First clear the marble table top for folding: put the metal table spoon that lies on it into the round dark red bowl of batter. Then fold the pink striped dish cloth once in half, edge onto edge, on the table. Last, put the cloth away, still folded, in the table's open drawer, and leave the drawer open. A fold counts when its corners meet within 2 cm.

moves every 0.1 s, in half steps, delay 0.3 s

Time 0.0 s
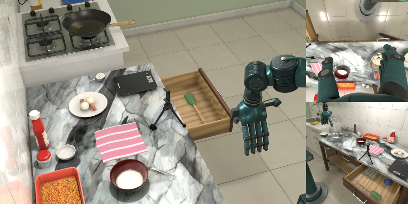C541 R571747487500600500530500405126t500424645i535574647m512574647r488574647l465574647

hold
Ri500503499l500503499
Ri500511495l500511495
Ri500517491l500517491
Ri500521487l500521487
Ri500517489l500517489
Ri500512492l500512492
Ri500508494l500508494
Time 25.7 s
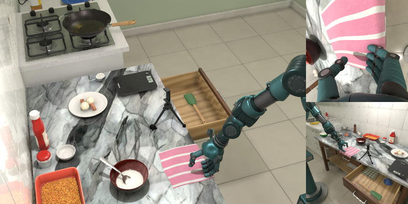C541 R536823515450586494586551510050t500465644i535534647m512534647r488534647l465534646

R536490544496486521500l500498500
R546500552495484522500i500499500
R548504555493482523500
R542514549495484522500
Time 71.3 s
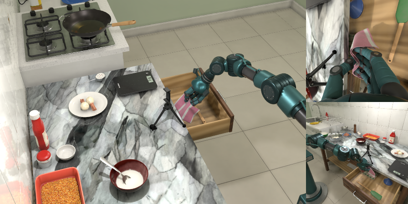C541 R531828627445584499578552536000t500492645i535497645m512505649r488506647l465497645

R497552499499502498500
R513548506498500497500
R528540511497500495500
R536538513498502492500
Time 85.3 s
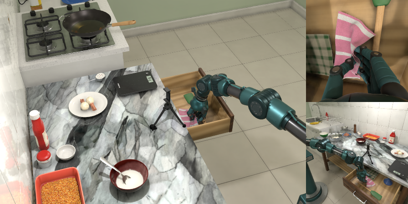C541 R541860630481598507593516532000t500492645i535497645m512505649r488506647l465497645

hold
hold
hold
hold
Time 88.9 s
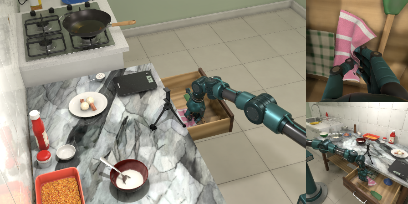C541 R537860630485598511589508545000t500492645i535497645m512505649r488506647l465497645

hold
hold
hold
hold
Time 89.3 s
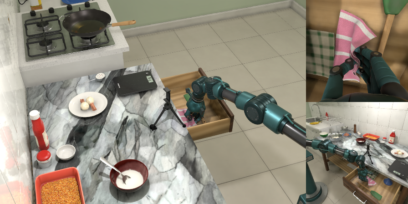C541 R537860630485598511589508545000t500492645i535497645m512505649r488506647l465497645

hold
hold
hold
hold
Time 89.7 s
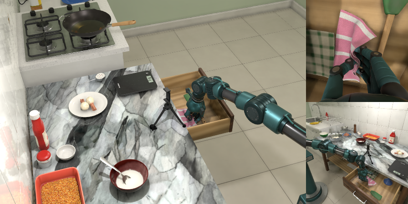C541 R537860630485598511589508545000t500492645i535497645m512505649r488506647l465497645

hold
hold
hold
hold
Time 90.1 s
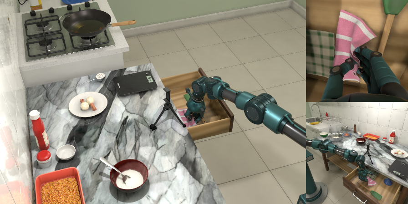C541 R537860630485598511589508545000t500492645i535497645m512505649r488506647l465497645

hold
hold
hold
hold
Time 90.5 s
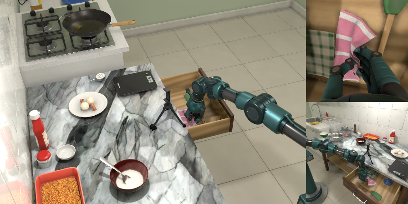C541 R537860630485598511589508545000t500492645i535497645m512505649r488506647l465497645

hold
hold
hold
hold
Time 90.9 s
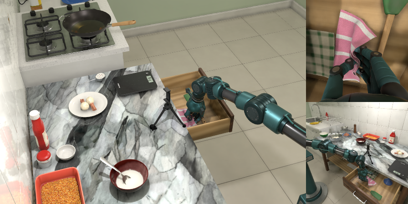C541 R537860630485598511589508545000t500492645i535497645m512505649r488506647l465497645

hold
hold
hold
hold
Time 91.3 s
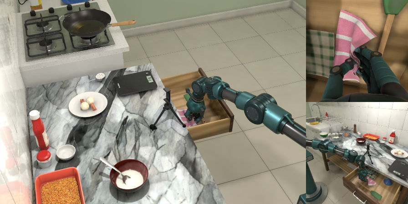C541 R537860630485598511589508545000t500492645i535497645m512505649r488506647l465497645

hold
hold
hold
hold
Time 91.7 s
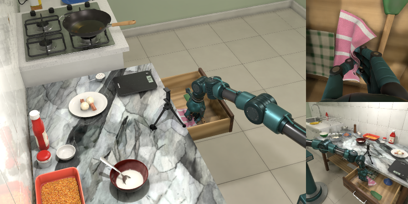C541 R537860630485598511589508545000t500492645i535497645m512505649r488506647l465497645

hold
hold
hold
hold
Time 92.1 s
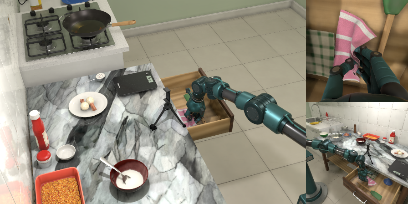C541 R537860630485598511589508545000t500492645i535497645m512505649r488506647l465497645

hold
hold
hold
hold
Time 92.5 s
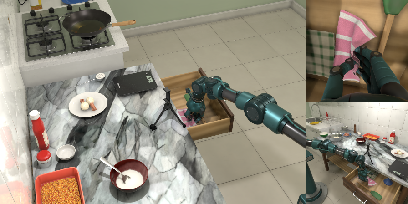C541 R537860630485598511589508545000t500492645i535497645m512505649r488506647l465497645

hold
hold
hold
hold
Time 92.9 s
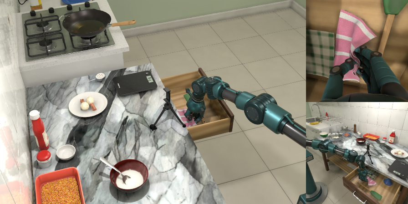C541 R537860630485598511589508545000t500492645i535497645m512505649r488506647l465497645

hold
hold
hold
hold
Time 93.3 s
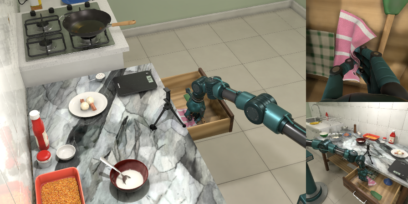C541 R537860630485598511589508545000t500492645i535497645m512505649r488506647l465497645

hold
hold
hold
hold
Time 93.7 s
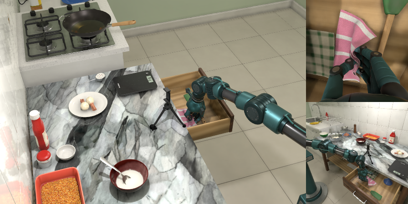C541 R537860630485598511589508545000t500492645i535497645m512505649r488506647l465497645

hold
hold
hold
hold
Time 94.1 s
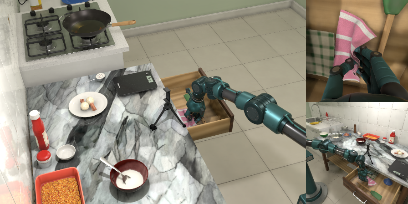C541 R537860630485598511589508545000t500492645i535497645m512505649r488506647l465497645

hold
hold
hold
hold
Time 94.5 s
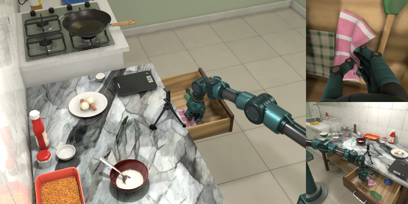C541 R537860630485598511589508545000t500492645i535497645m512505649r488506647l465497645

hold
hold
hold
hold
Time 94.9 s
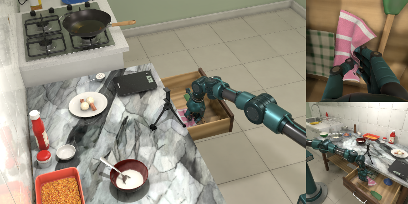C541 R537860630485598511589508545000t500492645i535497645m512505649r488506647l465497645

hold
hold
hold
hold
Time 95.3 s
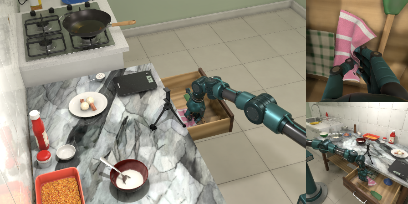C541 R537860630485598511589508545000t500492645i535497645m512505649r488506647l465497645

hold
hold
hold
hold
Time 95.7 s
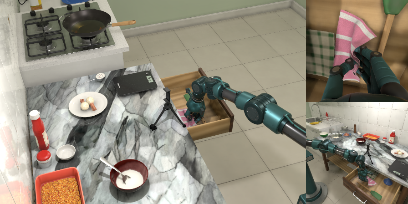C541 R537860630485598511589508545000t500492645i535497645m512505649r488506647l465497645

hold
hold
hold
hold
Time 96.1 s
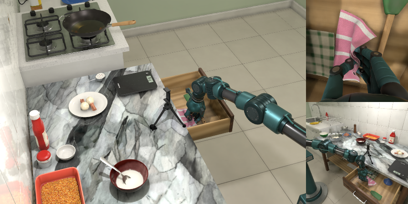C541 R537860630485598511589508545000t500492645i535497645m512505649r488506647l465497645

hold
hold
hold
hold
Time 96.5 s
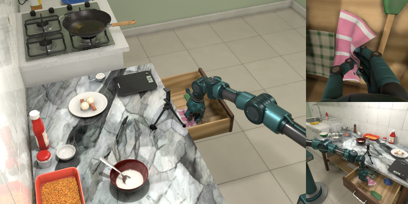C541 R537860630485598511589508545000t500492645i535497645m512505649r488506647l465497645

hold
hold
hold
hold
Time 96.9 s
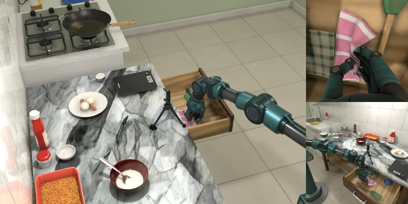C541 R537860630485598511589508545000t500492645i535497645m512505649r488506647l465497645

hold
hold
hold
hold
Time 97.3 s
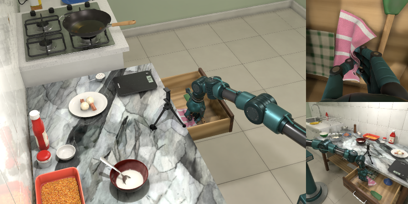C541 R537860630485598511589508545000t500492645i535497645m512505649r488506647l465497645

hold
hold
hold
hold
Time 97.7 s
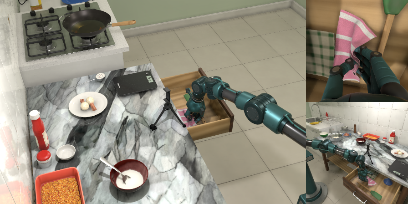C541 R537860630485598511589508545000t500492645i535497645m512505649r488506647l465497645

hold
hold
hold
hold
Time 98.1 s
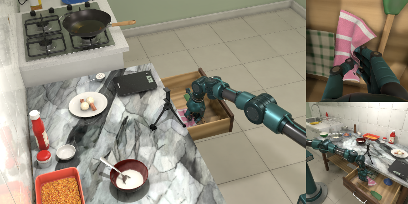C541 R537860630485598511589508545000t500492645i535497645m512505649r488506647l465497645

hold
hold
hold
hold
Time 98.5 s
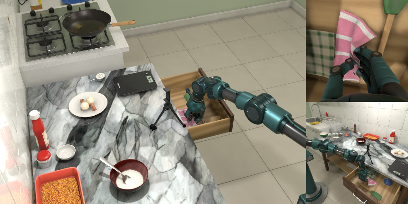C541 R537860630485598511589508545000t500492645i535497645m512505649r488506647l465497645

hold
hold
hold
hold
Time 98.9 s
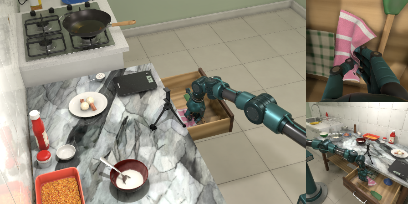C541 R537860630485598511589508545000t500492645i535497645m512505649r488506647l465497645

hold
hold
hold
hold
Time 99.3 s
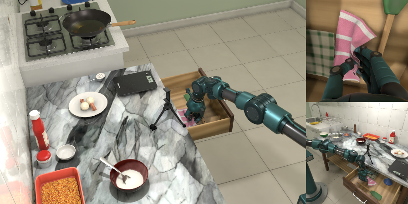C541 R537860630485598511589508545000t500492645i535497645m512505649r488506647l465497645

hold
hold
hold
hold
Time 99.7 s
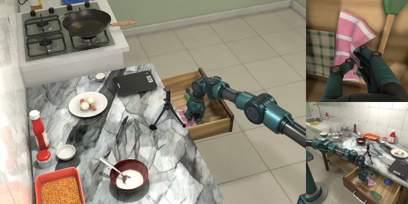C541 R537860630485598511589508545000t500492645i535497645m512505649r488506647l465497645

hold
hold
hold
Rm500492496
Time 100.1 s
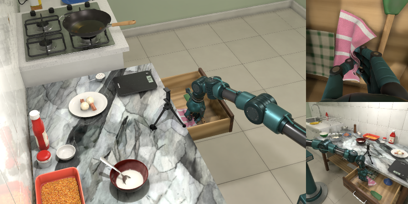C541 R537860630485598511589508545000t500492645i535497645m512505649r488506647l465497645

Rt500509496i500502501m500494497r500496498l500502501
R499500498t500502498i500508501m500500497r500500499l500508501
R499498498t500502499i500507502m500499498r500498499
R503496501498502501500t500498499i500509501m500502498r500501499l500509501
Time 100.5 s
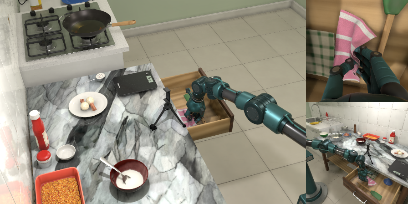C541 R537860630485598511589508545000t500492645i535497645m512505649r488506647l465497645

R509494504t500499500i500504501m500500499r500499500l500504501
R515494505t500496499i500506500m500504499r500503499l500506501
R516492504499498498500t500498499i500502500m500501499r500501499l500502500
R518488506t500495500i500505500m500504500r500504500l500505500
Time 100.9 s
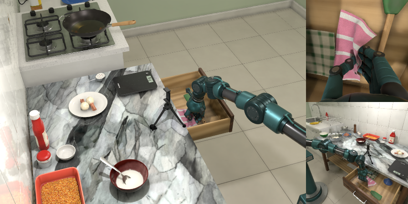C541 R538860630485598511590509544000t500491645i535506646m512507647r488507647l465506646

R518484506497500499500t500498500i500502500m500501500r500502500l500502500
R518472506t500495500i500505500m500505500r500505500l500505500
R519464505497500499500t500498500i500502500m500502500r500502500l500502500
R514458503t500495500i500505500m500505500r500505500l500505500
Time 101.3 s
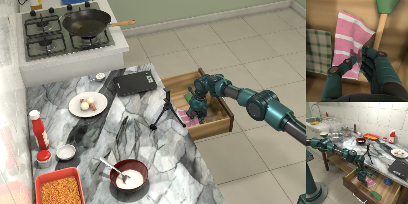C541 R541857631486598510589509544003t500488644i535510646m512510646r488510646l465510646

R513470502t500493500i500507500m500507500r500507500l500507500
R505482501t500490500i500510500m500510500r500510500l500510500
R504494502t500491500i500509500r500509500l500509500
hold
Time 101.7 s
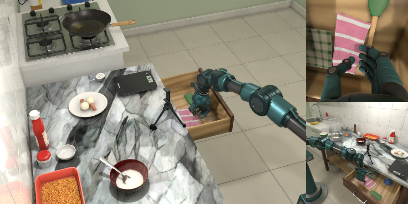C541 R544851631486599509589509544010t500485644i535513646m512513646r488513646l465513646

hold
R501488497499500498500i500501500l500501500
R500472496t500497500i500501500m500502500r500501500l500501500
R498448492499500498500t500494500i500504500m500505500r500504500l500504500
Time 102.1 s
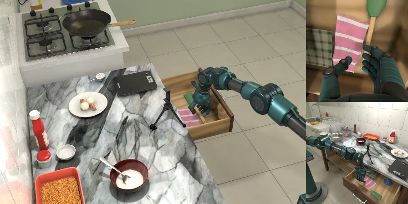C541 R545849632486599508589509544027t500477644i535523646m512522646r488523646l465523646

R499430487500500496500t500498500i500502500m500502500r500501500l500502500
R500416484499500494500t500495500i500504500m500504500r500504500l500504500
R500412481499500494500t500498500i500501500m500502500r500502500l500502500
R506410471497500495500t500495500i500505500m500505500r500505500l500505500
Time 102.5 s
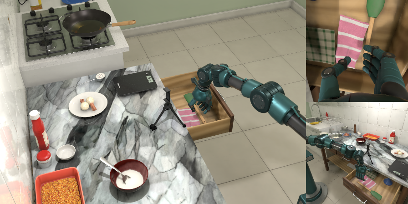C541 R544840630488599508589508544034t500473644i535525647m512525646r488525646l465525647

R512410455496500493500t500498500i500501500m500502500r500501500l500501500
R522408440494502490500t500495500i500504500m500504500r500504500l500504500
R526412428492500491500t500498500i500501500m500501500r500501500l500501500
R530414426492500491500t500495500i500505500m500504500r500505500l500504500
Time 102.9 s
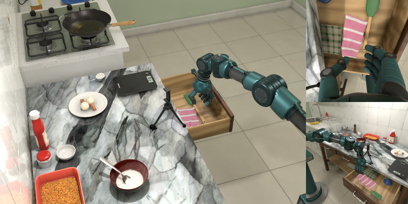C541 R545824625491599507590505544040t500470644i535528647m512528646r488528646l465528647

R528422431492500491500t500498500i500502500m500501500r500501500l500501500
R521442445495500491500t500495500i500504500m500504500r500504500l500504500
R514464466496500493500t500493500i500507500m500507500r500507500l500507500
R506484482t500490500i500510500m500510500r500510500l500510500
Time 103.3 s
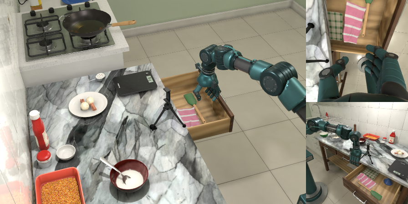C541 R551807611497600502590502543046t500467644i535531647m512531646r488531646l465531647

Rt500488500i500511500m500512500r500511500l500512500
Ri500508500r500508500
Ri500505500r500505500
hold
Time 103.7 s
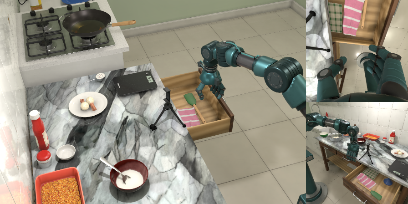C541 R553800605500600500590500543063t500459644i535541647m512540646r488540646l465540647

hold
hold
hold
hold
